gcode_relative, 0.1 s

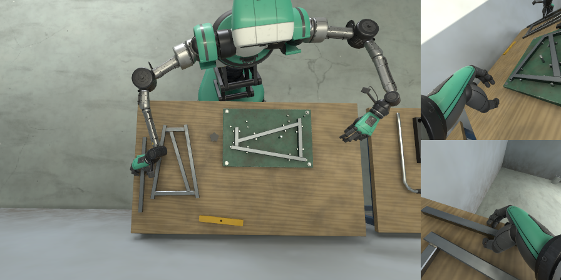R 575 -632 17, 44 -14 -89, -23 -97 4, 36, tips 15 21 124, 24 72 125, 6 72 124, -10 40 66, -21 39 60. L 583 357 169, 27 -33 -91, -58 70 -42, 36, tips 15 -21 124, 23 -72 126, 6 -73 126, -10 -41 66, -21 -40 59. Base. Camera 618 -287 1200, -12 3 -99, 19 98 0

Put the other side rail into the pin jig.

T1 G91 G1 X-0.2 Y0.1 Z1.1 A0.0 B0.0 C0.0 S30.8
T1 M100 (thumb) -0.1 5.6 0.1
T1 M100 (index) 0.0 -4.6 0.0
T1 M100 (middle) 0.2 -4.9 0.0
T2 G91 G1 X0.0 Y0.0 Z0.0 A0.0 B0.0 C0.0 S36.3
